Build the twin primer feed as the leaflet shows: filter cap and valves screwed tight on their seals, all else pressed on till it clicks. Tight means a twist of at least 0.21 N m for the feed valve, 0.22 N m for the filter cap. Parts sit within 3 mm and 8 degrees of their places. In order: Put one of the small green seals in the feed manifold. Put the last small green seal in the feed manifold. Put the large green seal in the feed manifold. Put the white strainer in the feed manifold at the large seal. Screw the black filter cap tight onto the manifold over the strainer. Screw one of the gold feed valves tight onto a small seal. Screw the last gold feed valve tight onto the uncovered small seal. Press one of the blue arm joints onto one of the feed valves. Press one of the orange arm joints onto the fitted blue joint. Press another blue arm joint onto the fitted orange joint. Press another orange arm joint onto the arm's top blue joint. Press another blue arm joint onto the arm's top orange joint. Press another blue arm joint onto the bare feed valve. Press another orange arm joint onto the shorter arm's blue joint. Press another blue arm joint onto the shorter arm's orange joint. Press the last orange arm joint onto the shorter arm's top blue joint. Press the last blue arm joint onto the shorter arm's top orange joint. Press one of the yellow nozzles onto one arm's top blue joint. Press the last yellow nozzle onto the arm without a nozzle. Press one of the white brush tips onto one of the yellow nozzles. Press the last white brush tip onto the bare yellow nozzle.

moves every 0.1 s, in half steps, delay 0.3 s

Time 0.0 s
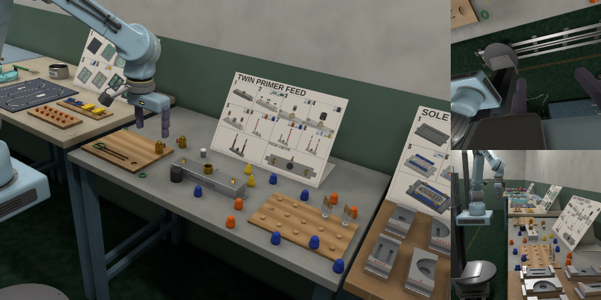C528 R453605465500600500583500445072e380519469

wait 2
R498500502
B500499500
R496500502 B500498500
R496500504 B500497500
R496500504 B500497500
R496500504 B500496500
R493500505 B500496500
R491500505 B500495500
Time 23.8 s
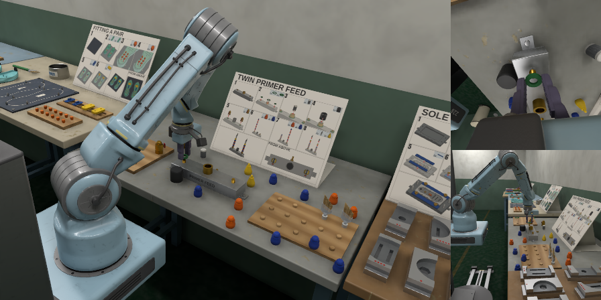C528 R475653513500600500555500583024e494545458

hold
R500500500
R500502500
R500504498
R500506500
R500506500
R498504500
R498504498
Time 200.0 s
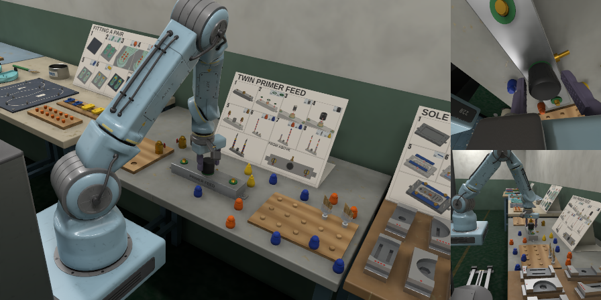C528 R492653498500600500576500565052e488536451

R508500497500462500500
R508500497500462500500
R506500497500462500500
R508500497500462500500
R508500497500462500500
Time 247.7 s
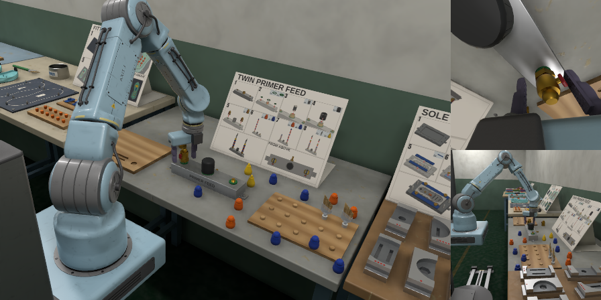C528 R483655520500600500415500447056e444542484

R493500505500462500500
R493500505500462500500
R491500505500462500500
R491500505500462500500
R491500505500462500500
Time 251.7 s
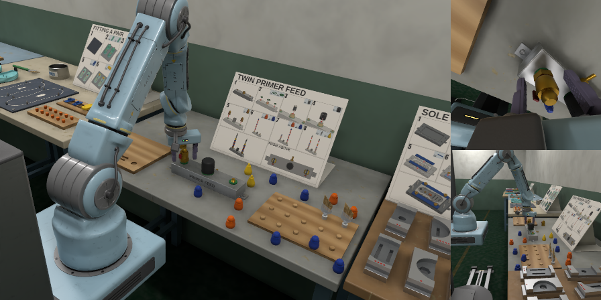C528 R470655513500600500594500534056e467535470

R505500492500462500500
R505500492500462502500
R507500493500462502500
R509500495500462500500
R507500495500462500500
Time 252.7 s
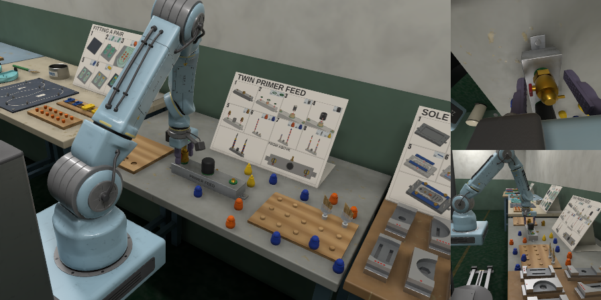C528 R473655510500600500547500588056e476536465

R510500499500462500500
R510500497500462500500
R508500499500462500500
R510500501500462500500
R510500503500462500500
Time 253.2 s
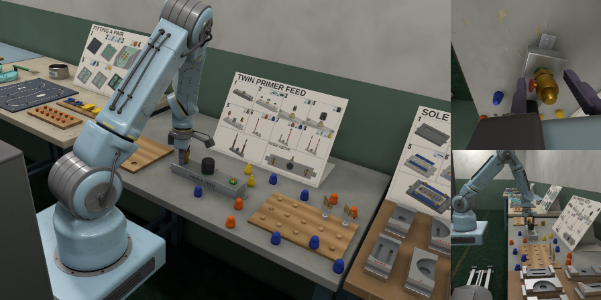C528 R476655509500600500512500599056e480537463

R510500501500464500500e525510488
R508500501500462502500
R508500501500470502500
R504500502500484500500
hold
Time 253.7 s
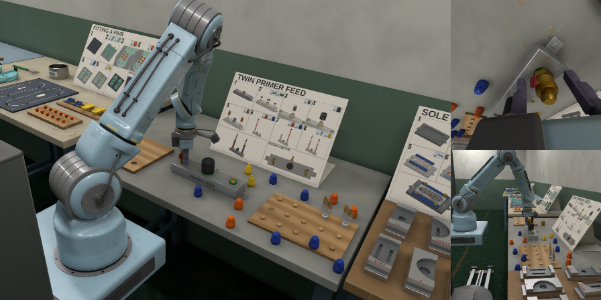C528 R478655509500600500477500597056e486539460

hold
hold
R504500500500484500500
R508500503500468500500
R510502503500462500500
R507500507500462500493
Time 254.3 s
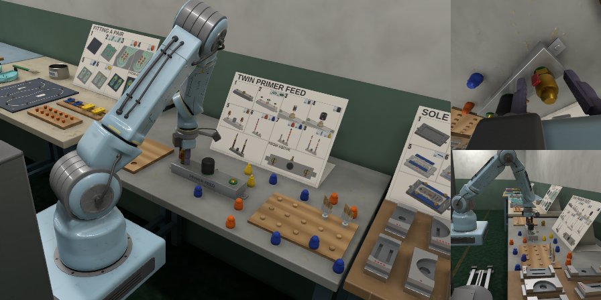C528 R479655509500600500466500594056e488540459

R503500508500462500500
R503500510500462500488
R499500510500464500500
R497500510500468500494
R495500512500472500500
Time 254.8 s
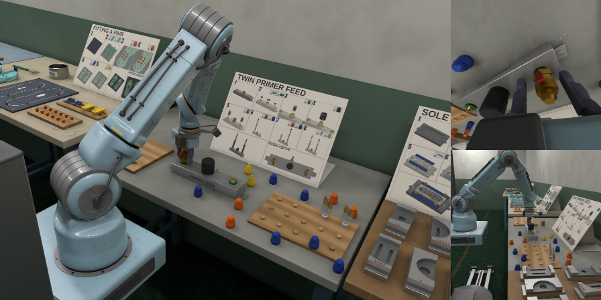C528 R481655511500600500437500578049e492542458

R497500510500478500500
R497502506500488500500
R496500502
hold
R498500500500500500503
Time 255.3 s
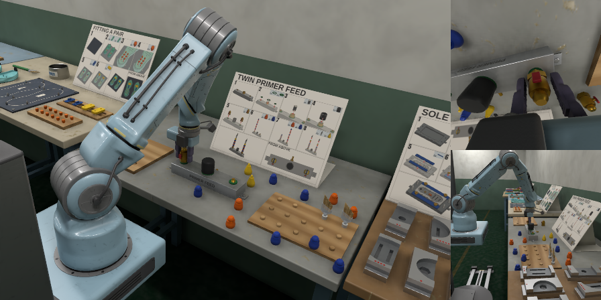C528 R480655514500600500417500556037e494545459

R500500500500500500503
R500500500500500500496
hold
hold
hold
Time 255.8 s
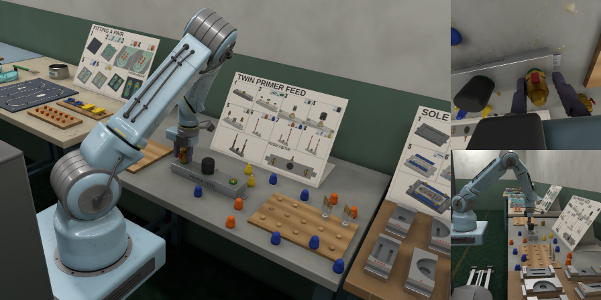C528 R480655514500600500417501555040e494545459

R500500500500500500483
hold
hold
hold
hold
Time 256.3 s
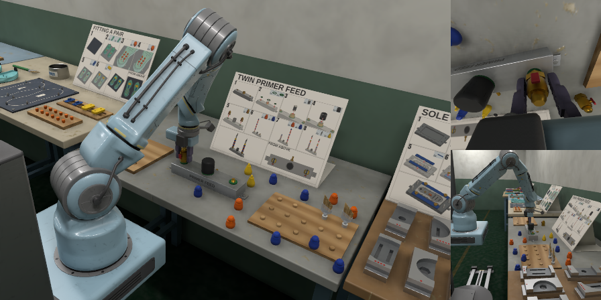C528 R480655514500600500417501555030e494545459

hold
R500500500
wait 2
R500500500500508500500
R498502498500524500500
R496502498500534500500
R496504498500538500500
R496504498500538500500
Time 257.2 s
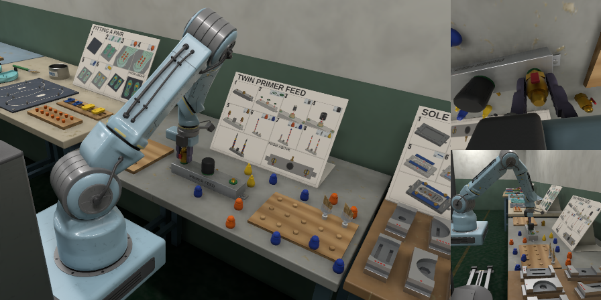C528 R480655514500600500418501557030e493545459

R496502498500538500500
R496502498500540500500
R496502498500538500500
R496502500500538500500
R496502500500538500500
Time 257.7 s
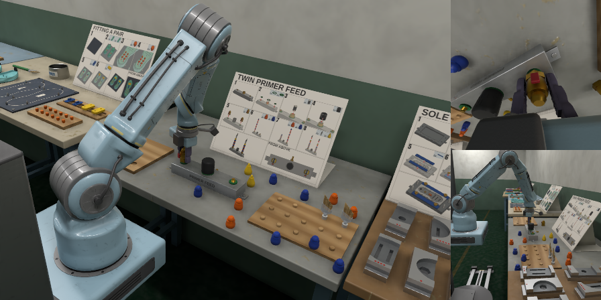C528 R479655513500600500442500581030e490543460

R496502500500538500500
R496502500500538500500
R496502502500538500500
R496502502500538500500
R496502502500538500500
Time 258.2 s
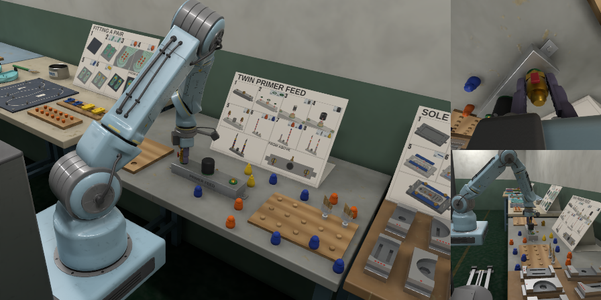C528 R478655512500600500474500597030e486541462

R496502502500538500500
R496502502500538500500
R496502504500538500500
R496502504500538500500
R496502504500536500500
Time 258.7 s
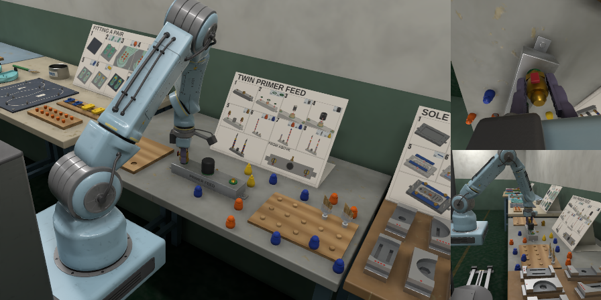C528 R476655512500600500509500600030e482539463

R496502504500538500500
R496502504500538500500
R496502504500538500500
R497502506500538500500
R497502506500538500500
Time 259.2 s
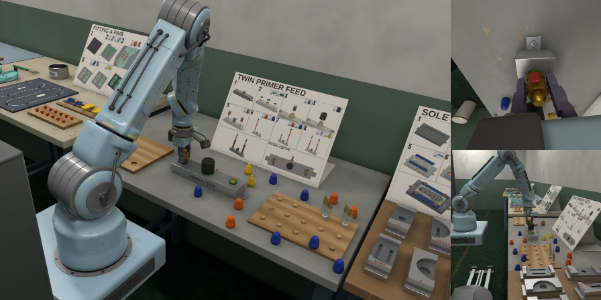C528 R475655512500600500547500588030e478538465

R497502506500538500500
R497502506500536498500
R497502506500538498500
R497502506500538500500
R499502506502538500500
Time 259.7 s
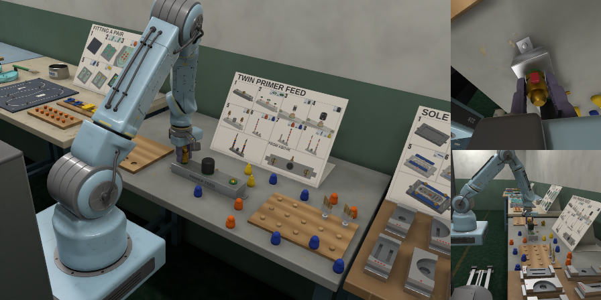C528 R474655513500600500572500569030e474537467

R499502506502538500500
R499502506500536500500
R499502506500538500500
R499502506500538500500
R501502506500536500500
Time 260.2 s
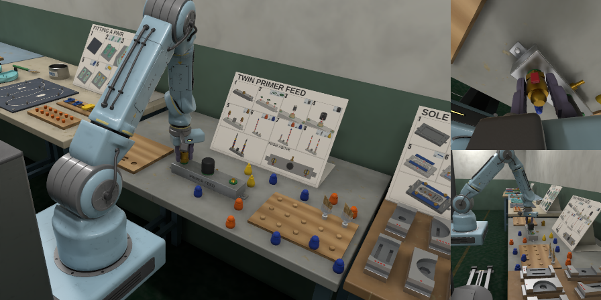C528 R473656514500600500593500536030e470537469

R501502506500538500500
R501502506500538500500
R501502506500538500500
R503502506500538500500
R503502506500538500500
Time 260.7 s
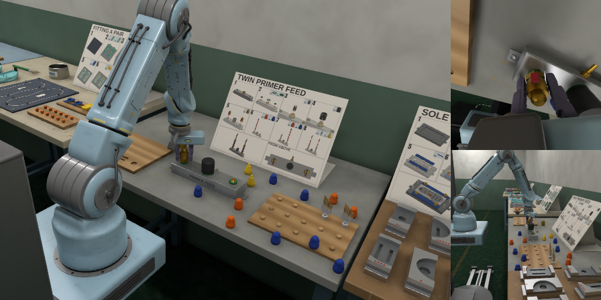C528 R473656515500600500600500505030e467536471

R503502506500538500500
R503502506500536500500
R503502506500538500500
R505502507500538500500
R504502504500528500500
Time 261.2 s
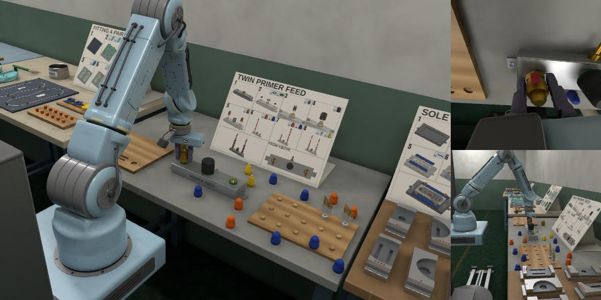C528 R473656517500600500595500470030e463537473

R504502502500514500500
hold
hold
R504502502500508500500
R504502504500522500500
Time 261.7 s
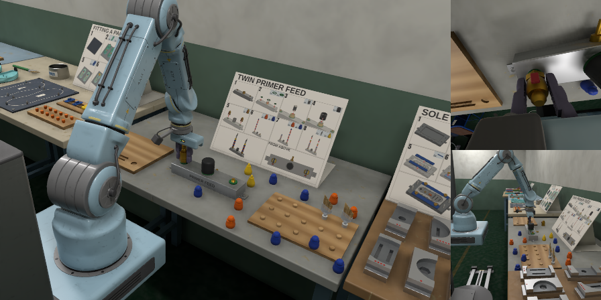C528 R473656518500600500583500445030e461537474

R506504505500534498500
R506502505500536498500
R506502505500536500500
R506502505500538500500
R506502503500538500500
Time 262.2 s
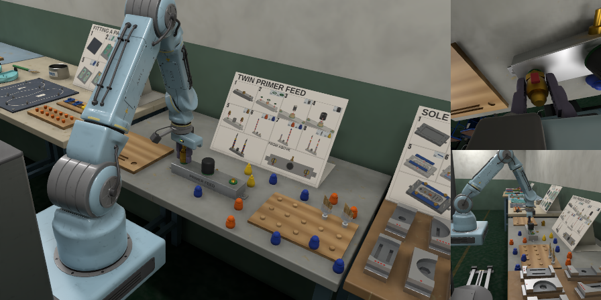C528 R474656518500600500574500433030e459537475

R508502503500538500500
R508502503500538500500
R508502503500538500500
R508502503500538498500
R506502501500536498500
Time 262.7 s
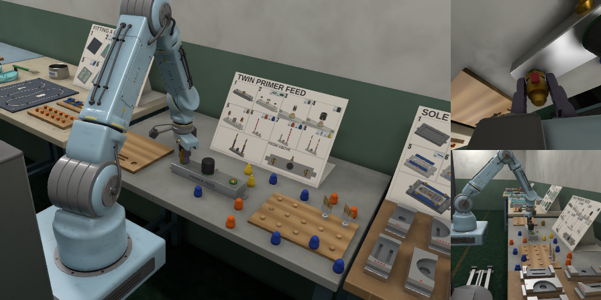C528 R475656519500600500546500411030e456538476

R508502501500538500500
R508502501500538500500
R506502501500536500500
R506502501500538500500
R506502499500538498500
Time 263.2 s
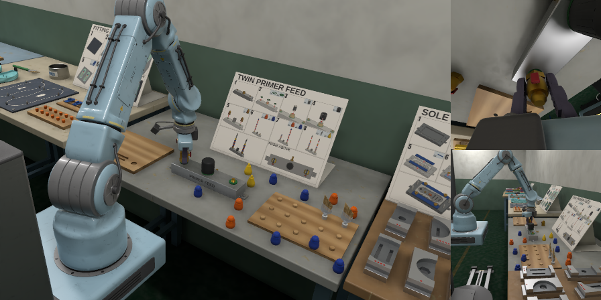C528 R476656519500600500508500400030e452538478

R506502499500536498500
R506502499500538500500
R506502499500538500500
R506504499500538500500
R506502497500538500500
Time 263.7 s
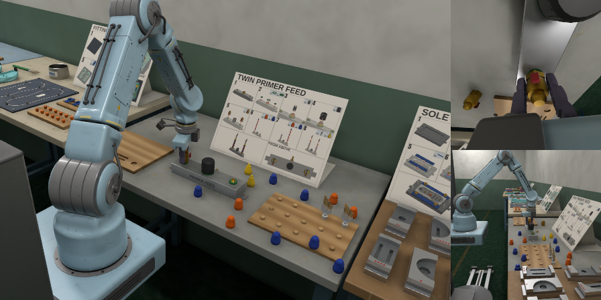C528 R477656519500600500473500404030e449539480

R506502497500538500500
R504502496500536500500
R504502496500536498500
R504502496500538498500
R504502496500538500500
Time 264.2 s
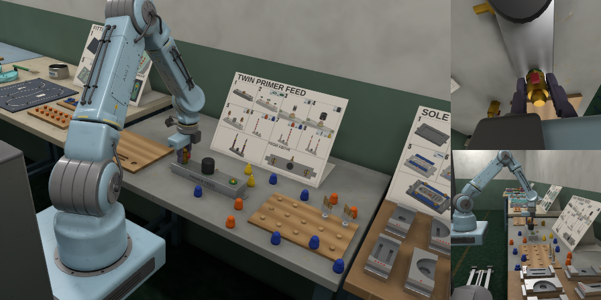C528 R479656519500600500444500417030e447540481

R504502496500538500500
R504502496500538500500
R504502496500538500500
R502502496500538500500
R502502496500536500500
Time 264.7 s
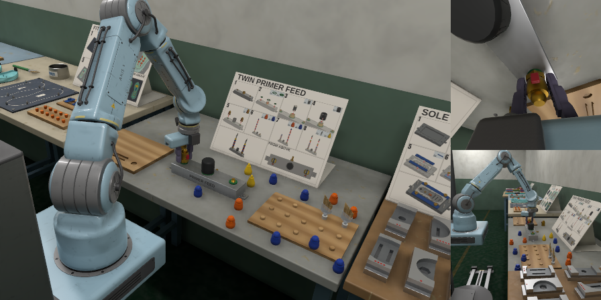C528 R480656518500600500419500442030e443541483

R502502496500536500500
R503502494500538500500
R503502494500538500500
R501502494500538498500
R500502496500538498500
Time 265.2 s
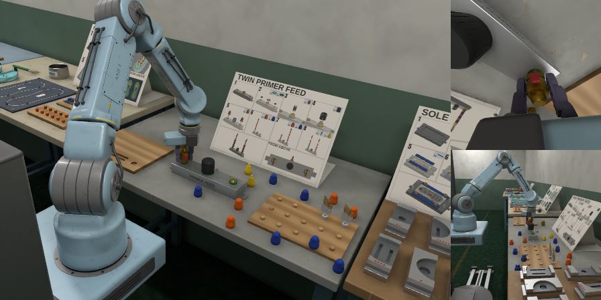C528 R480656517500600500404500474030e440542484

R500502496500538500500
R500502496500538500500
R500502496500536500500
R498502496500536500500
R498502496500538500500
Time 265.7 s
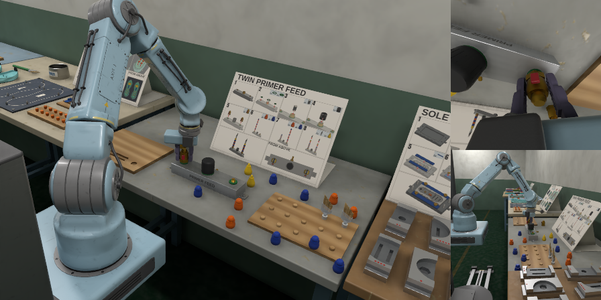C528 R480656515500600500401500513030e435544486

R498502496500538500500
R498502496500538500500
R498502498500528500500
R500502500500514500500
R500502500
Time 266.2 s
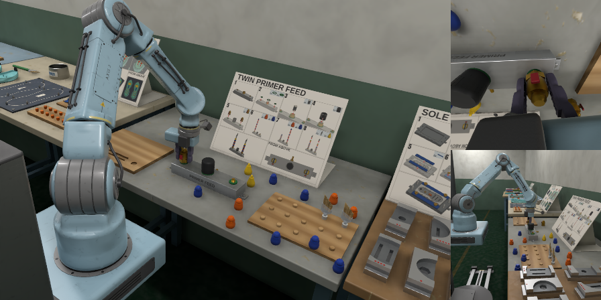C528 R480656514500600500410500544030e431545487

hold
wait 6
R500502500500498500526
hold
hold
hold
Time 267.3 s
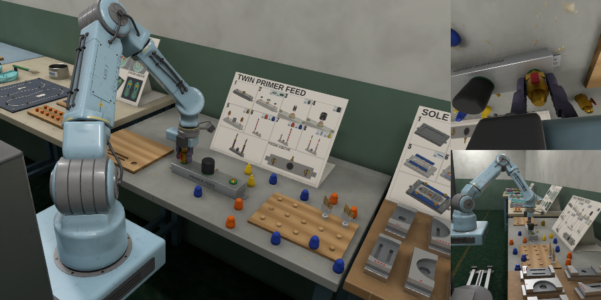C528 R480656514500600500417500556030e429546488

hold
hold
R502498500500496500500
R508496497500490498500
R514496497500480498500
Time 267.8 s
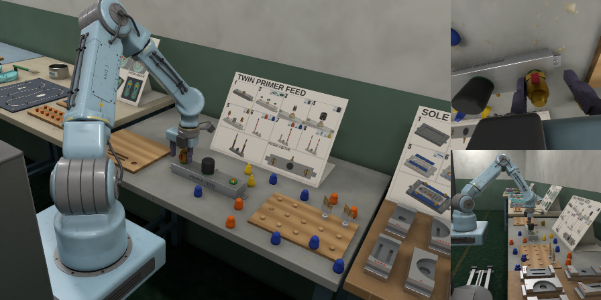C528 R480656514500600500416500555056e429546488

R516498499500470500500
R514498503500464500500
R507500507500462500500
R503500510498460500500
R503500510498462500500
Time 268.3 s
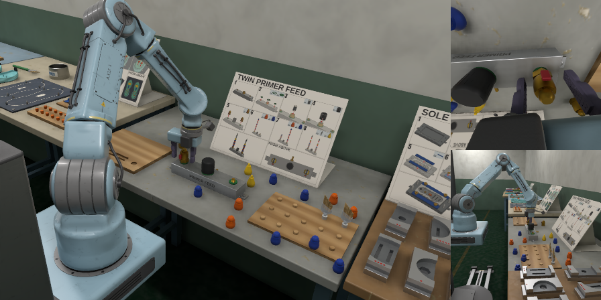C528 R483655513501600500408501539056e432545487

R501500508500462500500
R501500510500462500500
R501500510500462500500
R499500510500462500500
R499500508500462500500
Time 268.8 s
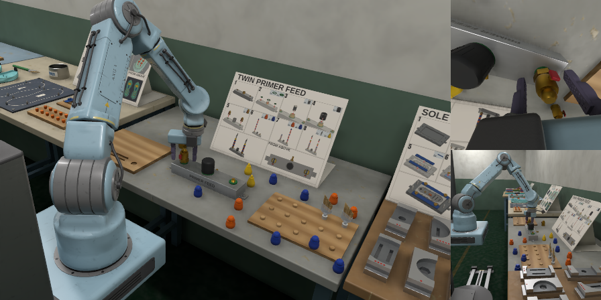C528 R483655516501600500400501503056e437544486

R497500510500462500500
R495500510500462502500
R497500508500462502500
R497500508500462500500
R495500510500462500500
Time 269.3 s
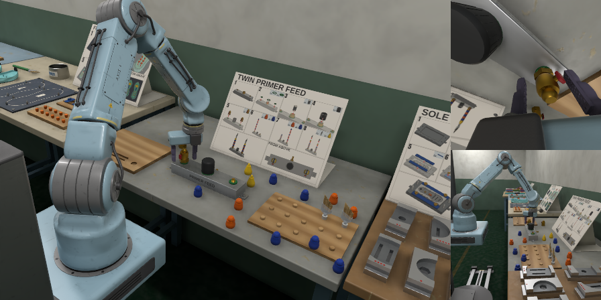C528 R483655518501600500406501467056e441543485

R495500508500462500500
R493500507500462500500
R493500507500462500500
R493500507500462500500
R493500505500462500500
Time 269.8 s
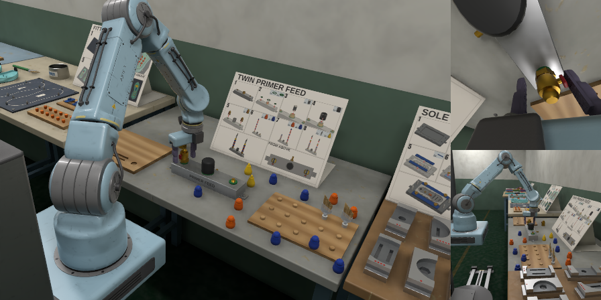C528 R482655521501600500424500435056e444542484

R491498505500462500500
R491500505500462500500
R492500503500462500500
R492500501498462500500
R492500501498462500500
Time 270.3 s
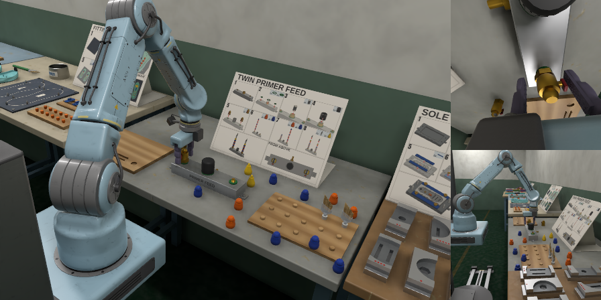C528 R480655522501600500452500412056e447541482

R490502503500462500500
R490500501500462500500
R490500501500462500500
R492500501500462500500
R492500499500462500500
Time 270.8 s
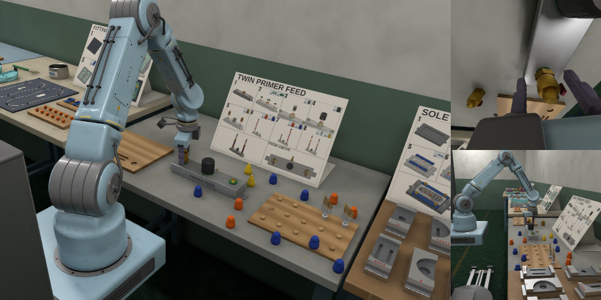C528 R477656523501600500487500401056e449540481

R490500499500462500500
R490500497500462500500
R490500497500462500500
R492500497500462500500
R492500497500462500500
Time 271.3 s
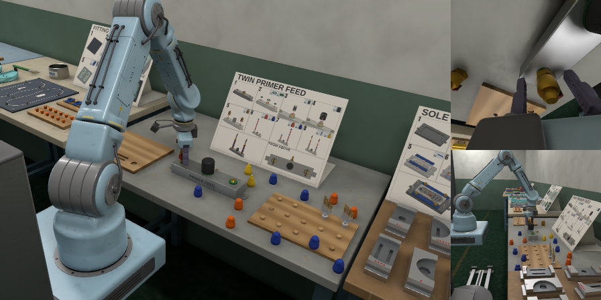C528 R475655523501600500523500403056e452539480

R490500495500462500500
R491500493500462500500
R492500495500462500500
R494500495498462500500
R493500493498462500500
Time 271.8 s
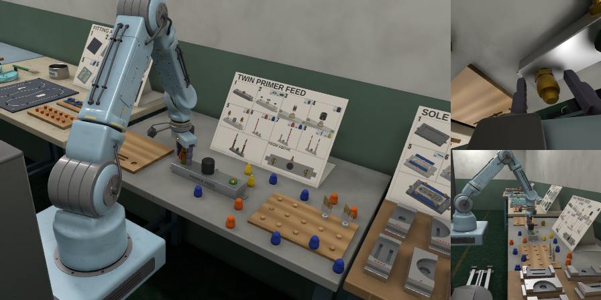C528 R472655522501600500556500417056e454538478

R493500491500462500500
R495500491500462500500
R497500494500462500500
R495500491500462500500
R495500491500462500500
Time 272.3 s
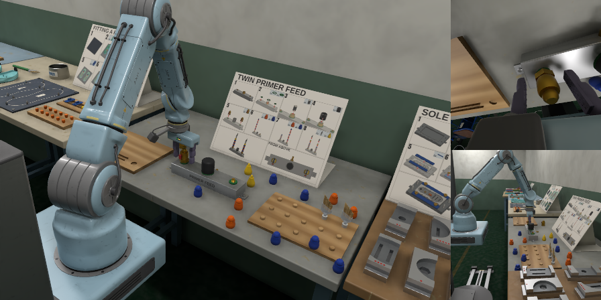C528 R471655520501600500582499443056e457537476

R497500492500462500500
R497500492500462500500
R499500490500462500500
R499500490500462500500
R499500490500462500500
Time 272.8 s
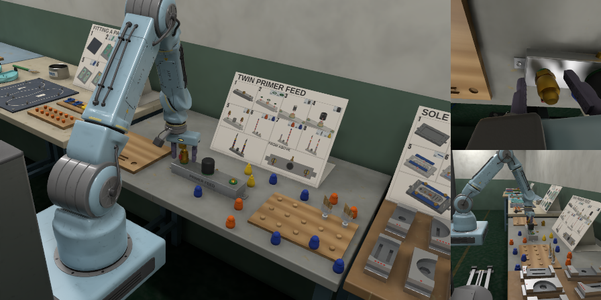C528 R470656518501600500597499476056e460536474

R501500492500462500500
R501500492498462502500
R503500490498462500500
R503500490500462500500
R503500490500462500500
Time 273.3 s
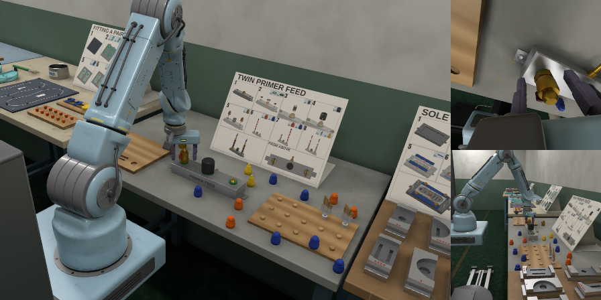C528 R470656515500600500599500516056e464536471

R505500490500462500500
R503500492500462500500
R505500492500462500500
R505500492500462500500
R507500493500462500500
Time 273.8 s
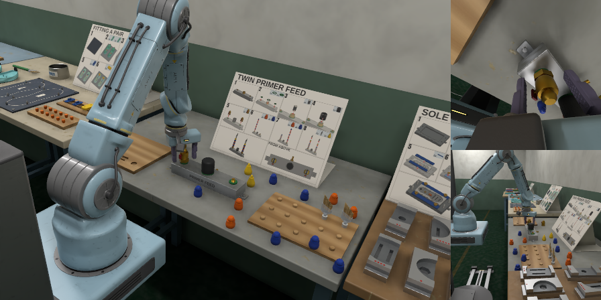C528 R470655513501600500588499547056e467536469

R507500493500462500500
R507500493500462502500
R507500495500462502500
R509500495500462500500
R508500497500462500500
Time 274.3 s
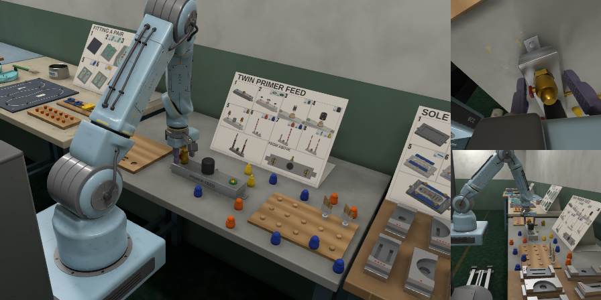C528 R472655510500600500562500578056e473536466

R508500497500462500500
R510500495500462500500
R509500495500462500500
R508500497500462500500
R508500499500462500500
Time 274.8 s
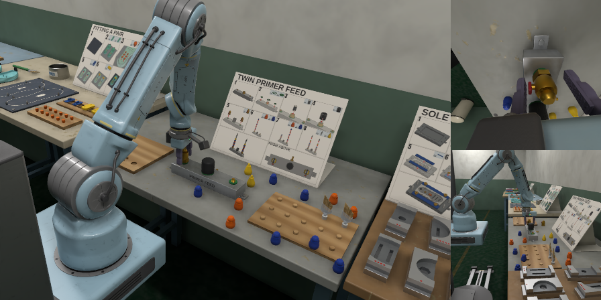C528 R474655509500600500530500595056e477537464

R510500501500462500500
R510500501500462500500
R510500501500462500500
R510500501500462500500
R510500501498462500500
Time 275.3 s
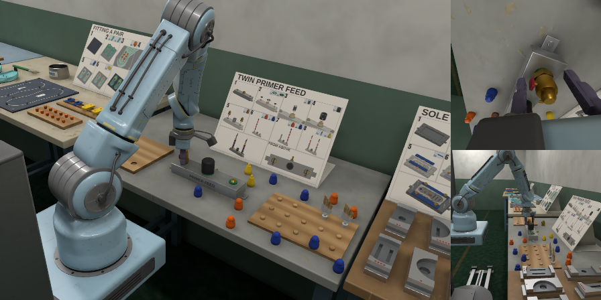C528 R477655509500600500494500600056e482538462

R508500503498468500500
hold
hold
hold
R504500502500484500500
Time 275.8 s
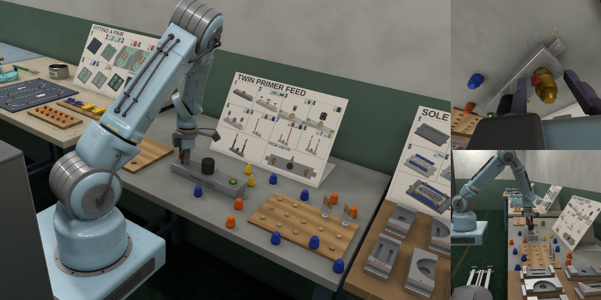C528 R479655509501600499466501594056e486539460

R508500503500466500500
R508500503500462500500
R508500505500462500493
R505500509500462500500
R503500510500464500488
